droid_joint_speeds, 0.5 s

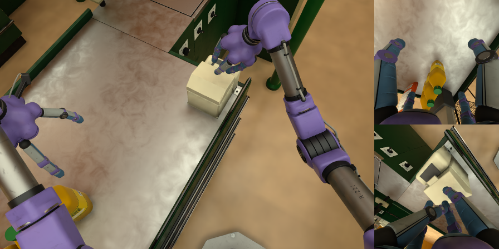R joints 46 26 84 88 -141 -55, 719 -421 235, 35 14 -93, -36 93 0, 0, tips 0 27 161, 31 5 189, -1 36 190, -32 3 190. L joints 89 -5 24 118 150 -150, 789 195 346, 0 0 -100, -5 -100 0, 195, tips 0 110 179, 110 0 179, 0 -110 179, -110 0 179. Camera 345 4 990, 33 -21 -92, -62 -79 -4

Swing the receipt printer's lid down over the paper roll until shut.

[0.05, 0.08, 0.09, 0.36, -0.32, 0.32, 1.00, 0.000, 0.000, 0.000, 0.000, 0.000, 0.000, 0.000, 0.000, 0.000, 0.000, 0.000, 0.000, 0.00, 0.00, 0.01, -0.01, 0.01, -0.01, 0.00, 0.000, 0.000, 0.000, 0.000, 0.000, 0.000, 0.000, 0.000, 0.000, 0.000, 0.000, 0.000]
